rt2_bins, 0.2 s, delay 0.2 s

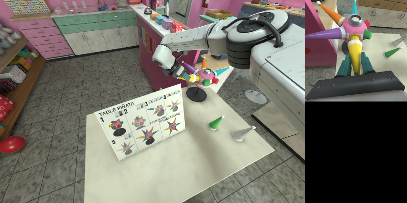R 921 -199 995, -13 -74 -66, -96 -7 27, 31. Base. Head -20 52. Camera 513 169 1398, 58 -21 -79, -34 -94 0

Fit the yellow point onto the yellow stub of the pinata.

0 127 118 125 128 128 128 172 128 128 128 128 128
